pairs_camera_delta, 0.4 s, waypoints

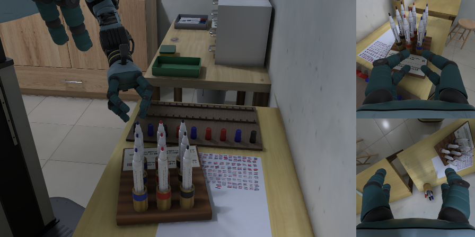R -151 -61 304, 0 86 51, 55 -43 72, 112, tips 19 -66 131, 19 66 131, -19 66 131, -19 -66 131. L -100 -18 746, 29 83 -48, -95 18 -27, 22, tips 19 19 131, 19 -19 131, -19 -19 131, -19 19 131. Base. Camera 1241, 0 -86 -51

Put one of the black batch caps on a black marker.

R: position x=+0 y=+0 z=+0 | L: position x=-7 y=-5 z=+68 rotation rx=+21.6 ry=-1.0 rz=+7.9 grip=+1 thumb thumb_x=+0 thumb_y=+0 thumb_z=+0 index index_x=+0 index_y=+1 index_z=+0 middle middle_x=+0 middle_y=+0 middle_z=+0 ring ring_x=+0 ring_y=+0 ring_z=+0 | base forward=+0 left=+0 turn_left=+0.0
